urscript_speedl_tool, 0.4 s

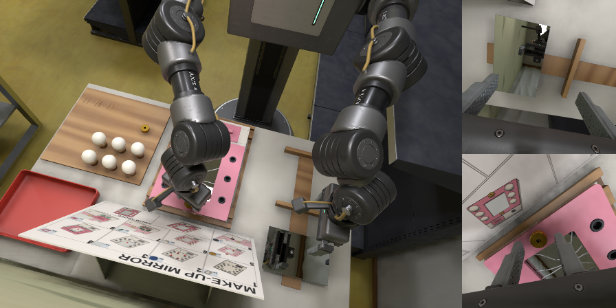R -42 704 235, 0 100 0, -80 0 60, 44. L 261 621 157, -1 100 0, 27 0 96, 110. Base. Camera 767, 9 88 47, 100 -10 0

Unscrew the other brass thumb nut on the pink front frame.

speedl(in_tool([0.001, 0.000, 0.041, 0.00, 0.00, 0.21]), a=5) # right
rq_move(154) # right
speedl(in_tool([0.000, 0.000, 0.000, 0.00, 0.00, 0.00]), a=5) # left
rq_move(0) # left
set_base([0.000, 0.000, 0.000])
